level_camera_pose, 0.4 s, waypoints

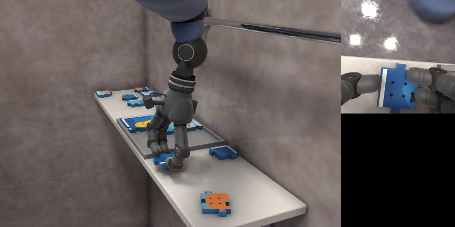R -17 371 736, -22 97 -2, -40 -7 91, 39, tips 0 -34 159, 15 21 158, -15 34 160. Base. Camera 403, 0 33 94, 100 0 0
R496593434478597498460493591039t500500500i500500500m500500500 B500500500

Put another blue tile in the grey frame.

R496592434478597498460493591024t500508497i500498499m500489496
